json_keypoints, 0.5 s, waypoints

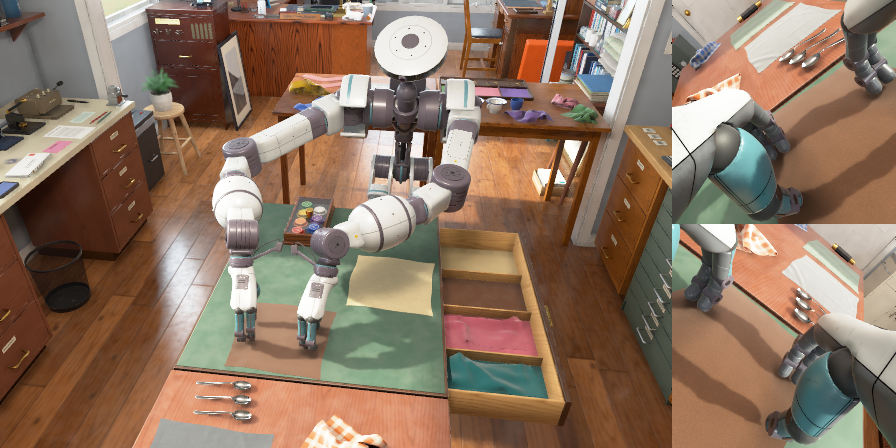R 976 -371 827, -3 -1 -100, 99 12 -3, 50, tips 21 23 154, 30 93 155, 6 93 154. L 983 -198 828, -2 0 -100, -99 10 2, 50, tips 21 -23 153, 30 -93 155, 6 -93 155. Base. Camera 1984 13 1849, -83 -12 -55, -14 99 0
{"right": {"points": [979.1, -369.8, 947.4, 940.9, -374.7, 828.5, 1010.3, -366.4, 826.4], "thumb": [21.1, 22.6, 153.6], "index": [29.7, 92.9, 154.6], "middle": [5.9, 93.0, 154.4]}, "left": {"points": [985.6, -197.9, 947.8, 948.2, -194.1, 828.7, 1017.7, -201.1, 827.1], "thumb": [20.9, -22.9, 153.2], "index": [29.9, -93.4, 154.7], "middle": [6.0, -92.8, 154.9]}, "base": [0.0, 0.0, 0.000]}

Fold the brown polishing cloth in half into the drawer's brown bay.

{"right": {"points": [979.1, -369.7, 943.4, 940.8, -374.7, 824.5, 1010.4, -366.4, 822.4], "thumb": [21.2, 22.3, 153.6], "middle": [5.9, 93.0, 154.3]}, "left": {"points": [985.6, -197.8, 943.8, 948.3, -194.1, 824.7, 1017.7, -201.1, 823.1], "thumb": [21.0, -22.6, 153.2]}, "base": [0.0, 0.1, 0.000]}
